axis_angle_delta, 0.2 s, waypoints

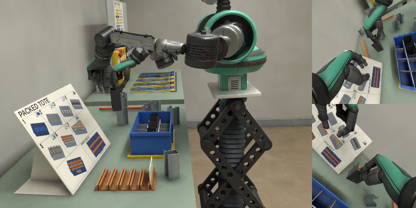R 462 96 225, 15 3 -99, 97 20 16, 0, tips 15 40 124, 24 51 126, 6 52 125, -10 43 56, -22 42 51. L 485 265 264, 0 0 -100, -51 86 -1, 24, tips 15 -27 124, 24 -67 125, 6 -66 125, -10 -40 66, -22 -39 59. Base. Camera 215 1448 507, 7 -97 -25, -100 -6 -4

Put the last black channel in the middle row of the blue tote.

right position: -5.2 3.3 -0.1; rotation: 0.07 -0.09 -0.99 4.5; thumb: 0.6 3.7 -2.2; index: -0.7 -2.1 -1.1; middle: -0.1 -1.8 -1.2; ring: 0.0 0.0 0.0; little: 0.1 -0.1 0.1
left position: 0.0 0.0 -0.1; thumb: 0.0 0.0 0.0; index: 0.0 0.0 0.0; middle: 0.0 0.0 0.0; ring: 0.0 0.1 -0.1; little: 0.1 0.1 0.0
base: 0.0 0.0 0.0
